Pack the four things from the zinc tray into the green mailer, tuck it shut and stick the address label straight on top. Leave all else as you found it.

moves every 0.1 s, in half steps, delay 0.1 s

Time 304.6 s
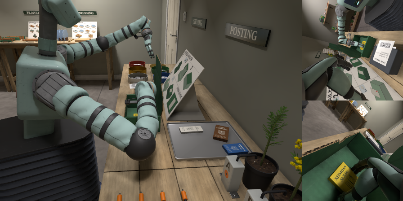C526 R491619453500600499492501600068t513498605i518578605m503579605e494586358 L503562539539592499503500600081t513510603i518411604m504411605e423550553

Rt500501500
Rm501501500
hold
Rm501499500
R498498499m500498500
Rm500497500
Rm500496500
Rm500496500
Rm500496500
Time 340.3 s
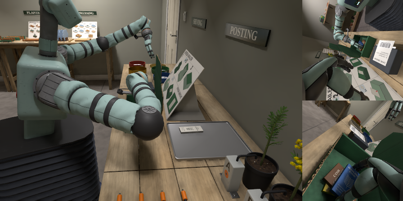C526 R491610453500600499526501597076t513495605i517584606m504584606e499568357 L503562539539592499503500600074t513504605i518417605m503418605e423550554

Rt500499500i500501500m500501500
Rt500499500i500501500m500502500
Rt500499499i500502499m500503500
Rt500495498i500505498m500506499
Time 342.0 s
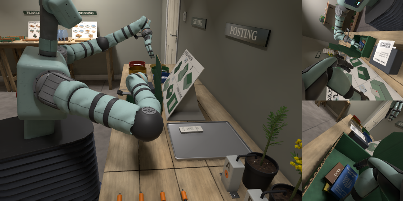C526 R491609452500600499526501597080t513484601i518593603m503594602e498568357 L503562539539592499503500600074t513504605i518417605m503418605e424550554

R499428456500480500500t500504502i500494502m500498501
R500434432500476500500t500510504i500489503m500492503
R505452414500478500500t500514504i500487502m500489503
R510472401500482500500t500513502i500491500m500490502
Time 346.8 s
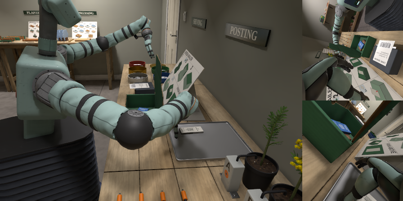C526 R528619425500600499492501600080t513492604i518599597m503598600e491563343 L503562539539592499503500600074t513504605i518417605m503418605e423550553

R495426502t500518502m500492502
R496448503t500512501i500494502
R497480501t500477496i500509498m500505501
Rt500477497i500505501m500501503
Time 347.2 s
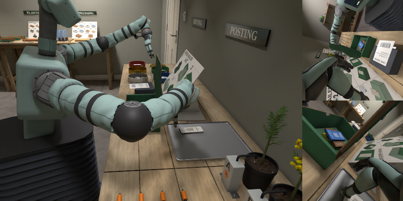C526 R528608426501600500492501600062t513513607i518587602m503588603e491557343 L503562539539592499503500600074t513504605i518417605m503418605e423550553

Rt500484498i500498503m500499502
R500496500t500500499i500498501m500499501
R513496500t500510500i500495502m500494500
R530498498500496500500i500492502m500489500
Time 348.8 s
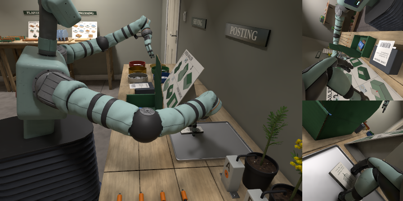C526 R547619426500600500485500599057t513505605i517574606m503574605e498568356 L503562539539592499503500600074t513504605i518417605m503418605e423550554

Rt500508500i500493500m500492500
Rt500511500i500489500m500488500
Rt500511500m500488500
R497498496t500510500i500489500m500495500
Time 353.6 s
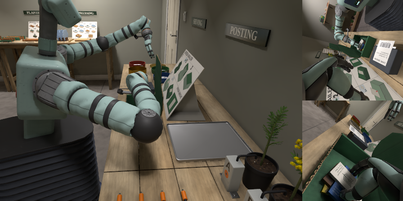C526 R491609453500600500526500596051t513507605i518570605m503571605e498570358 L503562539539592499503500600074t513504605i518417605m503418605e423550553

hold
hold
R497476501500498500500
R497456501501494498500t500498500i500503500m500503500
R495444502501486494500t500492500i500509500m500508500
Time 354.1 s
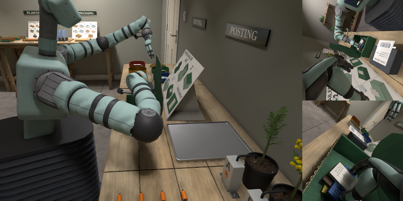C526 R491607453500600500526500597054t513506605i518572605m503573605e498569358 L503562539539592499503500600074t513504605i518417605m503418605e423550553

R493440505503478490500t500487500i500514500m500513500
R493442508504472488500t500488499i500509500m500512500
R494446511504468488500i500505499
R495448513502466488500
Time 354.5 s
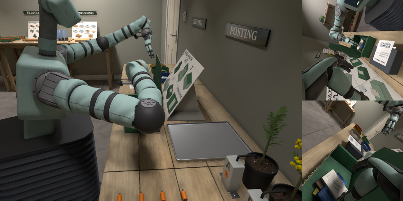C526 R491595455507600502511497599079t513494604i518585605m503585605e499562358 L503562539539592499503500600074t513504605i518417605m503418605e423550553

R495448513502466488500i500502500
R496446512504466488500
R494446511504466488500
R495448509505468487500
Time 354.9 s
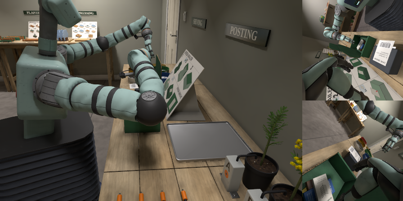C526 R490584458515599507484495599080t512491604i518587605m503588605e501558361 L503562539539592499503500600074t513504605i518417605m503418605e423550553

R495450509504468488500e506496522
R496456507503474490500e506498522
R497466505502482492500
R498482504
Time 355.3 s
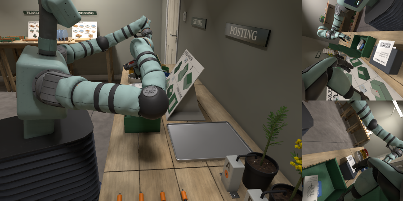C526 R490574460521597514461495592080t513491604i518587605m503588605e502556365 L503562539539592499503500600074t513504605i518417605m503418605e423549553

hold
R496496498500500500500
R496498498
R498498499
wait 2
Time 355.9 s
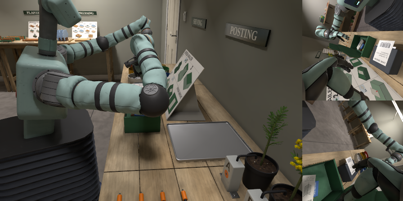C526 R490572460522596515458496591080t513491604i518587605m503588605e502555366 L503562539539592499503500600074t513504605i518417605m503418605e423550553

R501498498
hold
R498498499
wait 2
B497500496
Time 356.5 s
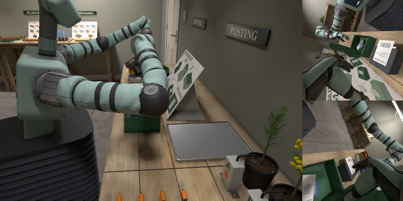C526 R490572460522596515458496591080t513491604i518587605m503588605e502555366 L503562539539592499503500600074t513504605i518417605m503418605e423550553

B487499483
B474498465
B463498451
B456497441
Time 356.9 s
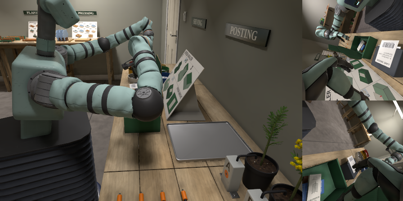C526 R488573453523597513463496593080t513491604i518587605m503588605e494555357 L505563531539592496508501600074t513504605i518417605m503418605e425550548

B453497437
B455498440
B462498448
B472498462
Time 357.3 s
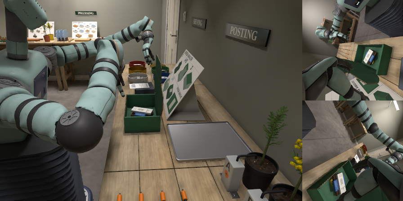C526 R471572422525596510480495598080t513491604i518587605m503588605e461555329 L501561495538592490526500596074t513504605i518417605m503418605e428550529

B485499480
hold
hold
hold
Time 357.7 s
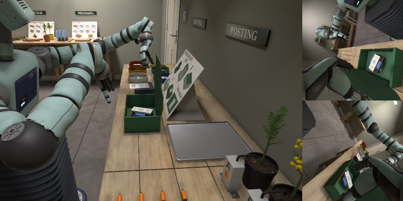C526 R464572412526596508487496599080t513491604i518587605m503588605e447555319 L500562483537592487533500594074t513504605i518417605m503418605e429550521

hold
hold
hold
hold
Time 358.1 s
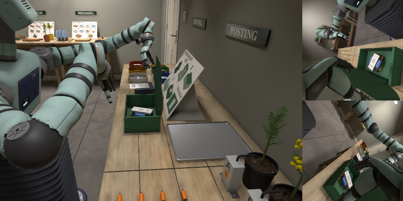C526 R464572413526596507487496599080t513491604i518587605m503588605e447555319 L500562484537592487533500594074t513504605i518417605m503418605e429550522

hold
hold
hold
hold
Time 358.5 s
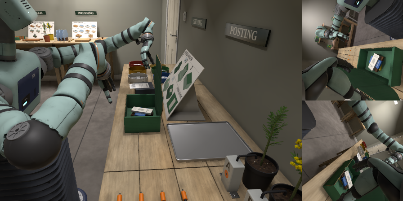C526 R464572413526596507487496599080t513491604i518587605m503588605e447555319 L500562484537592487533500594074t513504605i518417605m503418605e429550522

Ri500501500
Rt500499500m500501500
Ri500501500m500502500
Rt500499500i500501500
hold
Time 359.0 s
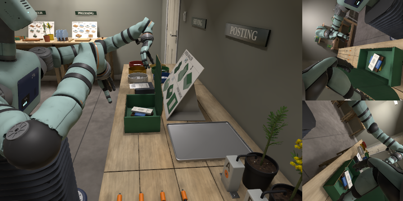C526 R464572413526596507487496599080t512490603i518588605m503589605e447555319 L500562484537592487533500594074t513504605i518417605m503418605e429550522

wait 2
R502496501 L498498499t500501500i500499500m500499500
R529488509500492496500 L504498500t500506499i500496500m500493500
R561480517499482493500 L511500501t500506499i500495500
R583476522500476491500 L518504501i500496499
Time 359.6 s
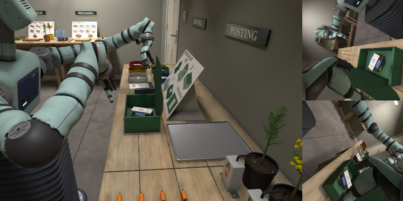C526 R467571414527596508485496599080t512490603i518588605m503589605e448555321 L501562484537592487533500594078t512506604i518415605m503415605e429549521

R593474525501474489500 L523508499
R597468527499474488500 L521514500
R598466528500474487500 L516520500t500501500
R598470528500476487500 L507522499
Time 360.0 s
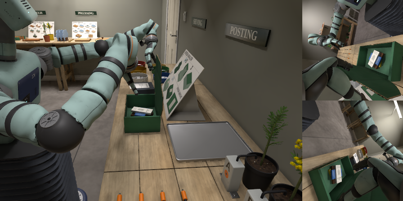C526 R488566419530594513466498594080t512490603i518588605m503589605e455556334 L506565484537592487533501594081t512510603i518413605m503411605e432549516

R595484526499480488500 L498524499
R575514517500488491500 L496526500
R552542510 L497524501
R526552503 L496518498
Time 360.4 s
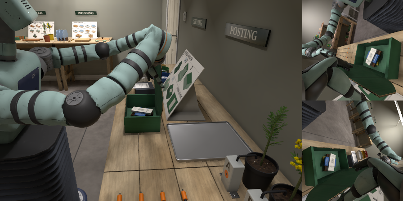C526 R508564425534592519451500587080t512490603i518588605m503590605e460553351 L507571484537592487533500594081t512511603i518413605m503411605e433552516

R505548498501504498500 L497508494500498500500
R496528500501516498500 L495502493501486498500
R491508504500530496500 L493500492500472496500
R486498504501532494500 L489498492498468495500
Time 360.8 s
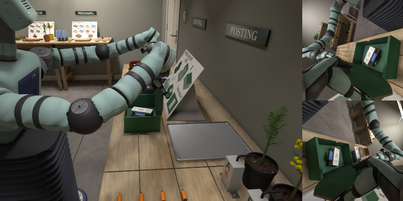C526 R512574425536592517456500590080t512490603i518588605m503590605e460559351 L507574483538592489529500596081t512511603i518413605m503411605e432555518

R485496503502528496500t501500500 L485496494499470497500
R484496505501530498500 L484496491498470499500
R483498507501534498500 L483498489498466499500t502499500m498500500
R482496508503536499500t503502501 L483498486498464499500
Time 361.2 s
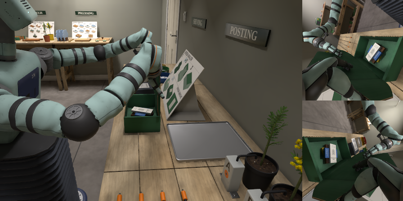C526 R509574426541591508478501598080t511488602i518588605m504589605e459560346 L505574482541591498506499600081t511512603i518413605m505411605e426558526

R483496511502534501500t503503502 L484496483500466500500t504498501m497499500
R485496515500534500500t504503501 L486496479500468500500t504497502
R486498517500532500500t504503501m498502499 L486498476498468499500t504497501m497498499e490488510
R486500522501528503500m497502499 L487498473497470501500t504497501m497497499
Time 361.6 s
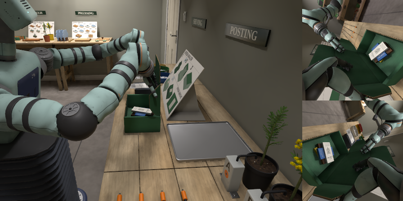C526 R506574428542591498504501600080t511488603i518588605m505588606e458557344 L502574479541591509480499598081t511511603i518413605m504412606e422558531

R488498527501526503500t504503501 L490498472499474502500t505498501
R488498530501520503500m497503500 L495498468499480502500m498497500
R488498530500512500500t503503501m498504500 L497498467499488502500
R489498521501496498500t504503501 L495498475500506500500m499497500
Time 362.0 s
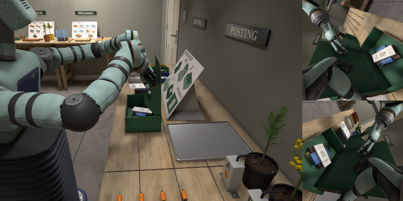C526 R503574434539591490522501597080t513489603i518588605m503589605e459554349 L500574474537591516462500592081t513511603i518413605m503411605e421554531

R485496510502482496500t501503501i500497500m500498500 L491496488499520497500t501498501i500503501m500502500
R488496493506482497500t498502501i500495501m501494500 L487496502496518495500t499499500i500505500m501505500
R490496481510488499500i500493500m501491500 L488494514491512495500t498499500i500507500m502508500
R494494478510492499500i500493499m501489500 L488494518488508496500i500508499m501511500
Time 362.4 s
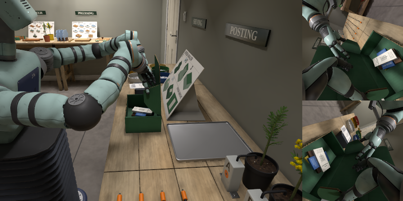C526 R501574436542591495515498599080t514490603i518583606m502588605e459556349 L498574471540591511470501595081t514512603i518416606m502412605e421556531

R497494480513492498500t500505501i500504499m501500500 L491496518487508495500t500493502i500497499m501500500
R496494482513492498500t500509502i500504500m500502500 L491496516487508495500t500490503i500496500m500498500
R495496479513492498500t501510503i500502501 L491496516488506496500
R495498479513492498500t501512502i500493501m500496500 L493496517488506496500t501491502i500503501m500502500
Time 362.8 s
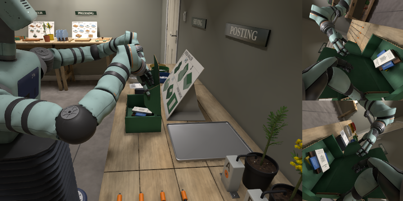C526 R500573432543590506508489599076t512494604i518583606m503583605e458560342 L497573475543590500476511596078t512508604i518417606m504417605e417559535

R497500480513494498500t501511501m500495500 L492496519488508496500t501494501
R498500483513494498500t500505500i500497500m500497500 L492498519489508494500t501495501i500503500
R498500483511492497500 L493500517489506494500t501495500i500503500m500502500
R497500480511492497500t500502499i500499499m500499500 L493502517488506496500t501495500i500503500m500502500
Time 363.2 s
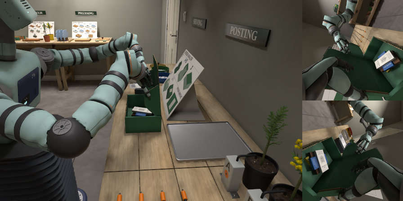C526 R500573429544588517503480598059t513506606i518576607m503579605e455565336 L496573478546588490482520596067t512499606i518421607m504419605e413563538

R497502480512494499500t501504500i500497500m500498500 L494502515488508496500t501495500i500503500m500503500
R497502485507496499500t501506500i500496500m500497500 L496500512t500494500i500504500m500504500
R499500490t501507500i500495500m500495500 L496500507t500494500i500505500m500504500
R498498495t501507499i500495499 Lt501493500i500505500m500504500
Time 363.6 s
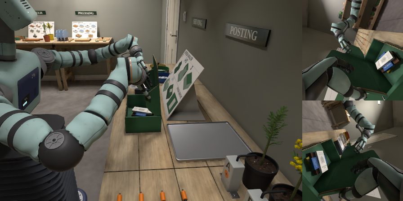C526 R500574425545586525498473596054t513508606i518574607m503577605e453569331 L495574482548586482487527595057t513493606i518425606m504422605e411567539

Rt501508499i500494499m500496500 Lt501492499i500505500m500504500
Rt501510498i500492499m500493500 Lt501492499i500506500m500504500
Rt501515496i500488498m500488499 Lt501491498i500507499m500505500
Rt501516496i500487498m500487499 Lt501486496i500512497m500511499
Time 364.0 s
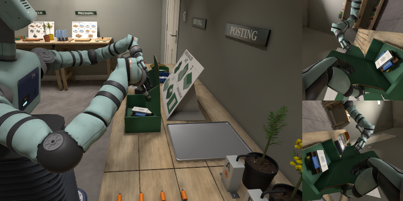C526 R500574425545586525498473596039t513517605i518566606m503571605e452569330 L495574482548586482487527595044t513485605i517431606m504427605e411567539

Rt501515496i500489498m500489499 Lt501482495i500515496m500514498
R496496498t501513497i500491498m500491499 L497496496t501484495i500512497m500513498
R494494499t501511497i500492498m500493499 Lt501487496i500509498m500509499
Rt500510497i500493498m500493499 L496496495t501490497i500507499m500507499
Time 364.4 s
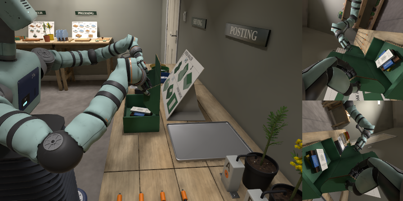C526 R500574425545586525498473596009t514532601i518551603m503557604e452569330 L495574482548586482487527595014t514470602i517447603m504441604e411567539

Rt500509497i500494499m500494499 Lt501492497i500506499m500506499
Rt500502499i500498500m500497500 Lt500493498i500505499m500505499
Rt500503499i499498500 Lt500498501i500501501m500502501
R498498499t500505499i499497500m500497500 Lt499502501i500499501m500500501
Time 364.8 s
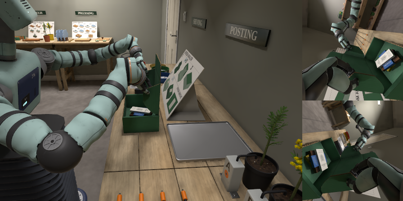C526 R499574425545586525497473596001t514536601i518547603m503551604e452569330 L495574482548586482487527595001t514465600i518453602m504449603e411567539

Lt500499500i500500501
Rt501507498i500496499m500496499 L498496499t500497499i500501500m500501500
Rt501509497i500495498 Lt501495499i500502499
Rm501496499 Lt501494498i500503499m500502500
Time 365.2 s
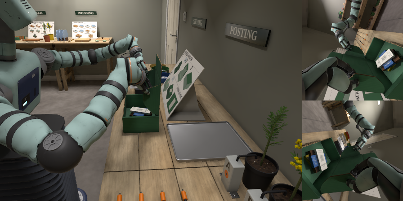C526 R500574425545586525497473596000t514535602i517546603m503550604e452569330 L495574482548586482487527595002t514466602i518453603m504449604e411567539

Lm500502499
Ri500495499m500495499 Lt501491497i499505499m500505499
Rt502509496 Lt500493498i499504499m500504499
Rt502510496i500494498m500495498
R494498503 L493498492t501493498i500504499m500504499
R485500510502502496500t502509497 L486502483500502496500
R472508514502504492500 L475510480500502491500
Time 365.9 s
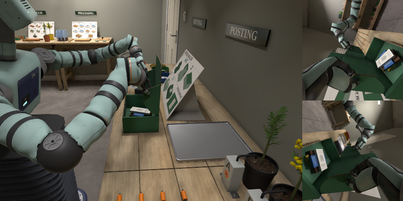C526 R499574425545586525497473596000t514535602i518546604m503549605e452569330 L494574481548586482487527595000t513465602i517454604m503451604e411567539

R460520515499502488500 L465518481501502489500
R454528509501500485500i500495498m500498499 L457526483501502485500t501492497i500505498
R452534501502500483500t501511496i500494498 L454536489501500482500t501490496i500506497
R452542497501500480500t502512495i499492497m500498500 L455544494501500482500t501492497i500505498m500501500
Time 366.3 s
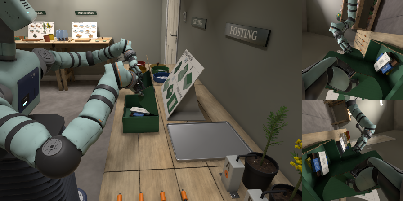C526 R492578428552581525497472596000t514535603i518546604m504547604e451573329 L488578477555582482491528596000t513465603i517454604m503453604e404571543

R456552492501500480500t502512495 L461550497501502480500t501491497i500506498e449536515
R465554490501498480500t502512495i499490496m500497499 L468552501501502480500t501490496i500508497m500502500
R472550489501498482500 L473552504501500482500t501489495i499509496m500503499
R480544491501500485500 L480546503501500485500
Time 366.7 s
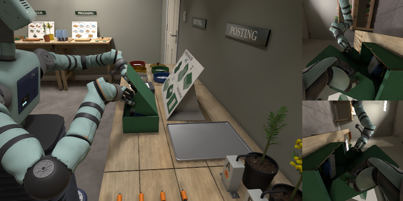C526 R483588426564572526492472596000t514536602i517547604m503548605e445584324 L479588477567573482495528596000t513464602i518453604m503453604e392578547

R487536491500500487500 L486538504502500488500m500504499
R490528493500500491500 L492530502500500491500t502489496
R494522494501500494500 L496522503501500494500t502491497i500508497
R496512498t502506497i500495498m500498499 L496514503t501495499i500504499m500502499
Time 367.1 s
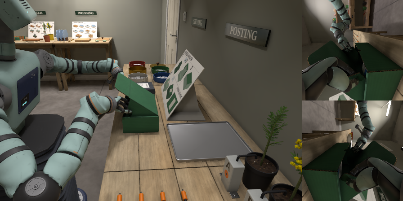C526 R480596425571565527489472596000t513536602i517546604m503548605e438593322 L476597478574565483498528596000t512464602i517454604m503452605e385586547

Rt501500500i500501500m500499500 Lt500500499i500499500m500500499
R496496498t500499500m500501500 L496498500500500500500t501500500m500499500
Rt500499500i500502500m500502500 Lt501501500i500498500m500499500
Rt500499500i500502500m500502500 L495496497t501501500i500498500m500498500
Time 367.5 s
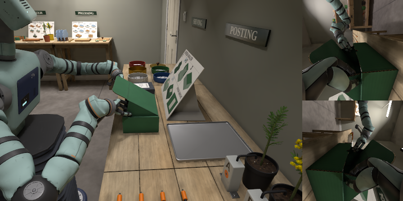C526 R480598425572564527489472595001t513534603i517547604m503549605e437594322 L476599479575564483498528596001t511466602i517453604m503451605e384587547

Rt501498500i500503500m500503500 Lt501502500i500497500m500497500
Rt500490501i500508501m500507500 L498496499t501509501i500493501m500493500
Rt500490501 Lt500510501i500493501m500493500
Rt500492501i500506500 L498496499t500509501i501494501
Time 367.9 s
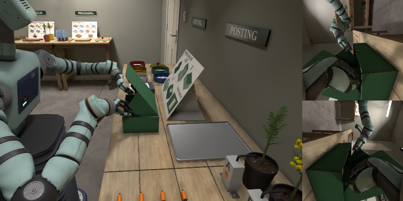C526 R480598425572564527489472595009t513530603i517551605m503553605e437594322 L475599479575564483498528596008t512469603i517449604m503447605e383587547

Rt500495501i500503500 Lt500505501
R483492498 L486494497
R460486494500502500500 L467488494i500499500
R457484488502506508500 L455478491500494504500t500502500i500498500m501499500
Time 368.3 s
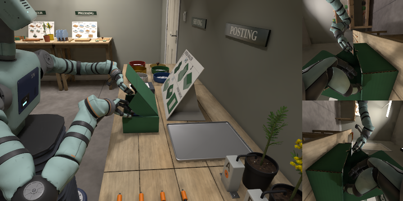C526 R479598424572564527489472595023t513522605i517557605m503557605e437594321 L474599478574565483498528596022t512478604i518443605m503442605e383587547

R472482480504512518500 L448472490500484513500
R491484475506516526500 L452470488499478520500
R504484472509520530500 L459470487497476523500
R507484470509520530500 L465470488498472524500
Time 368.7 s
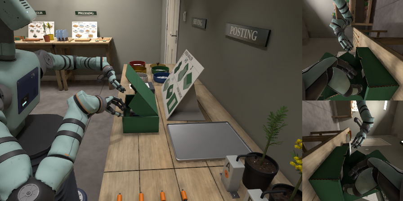C526 R472595421566572524500469595023t513521605i517557605m503557605e436594320 L464594477570571490486527595026t512480604i518442605m504442605e378577551

R507482470509520530500 L469470490498470524500
R510482473508520532500t500495500i500505500m500505500 L473468488497472526500
R516484479508520532500t500489500i500511500m500511500 L479466484497472526500
R524486486508520532500t500488500i500512500m500512500 L489466478497472526500
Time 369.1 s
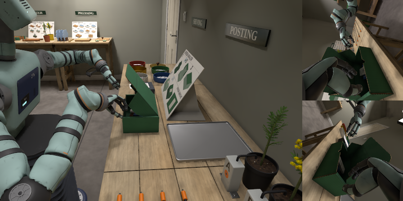C526 R474592414550584520523465591025t513520605i517558605m503558605e436589317 L457588475557582503461523589026t512480604i518441605m504441605e381569552

R530486491509522530500 L501464473497472526500
R533488497509522530500 L505464469497472526500
R533488502509520530500e521490520 L505464469498470524500
R533486502511520531500e521490520 L504462471498470524500
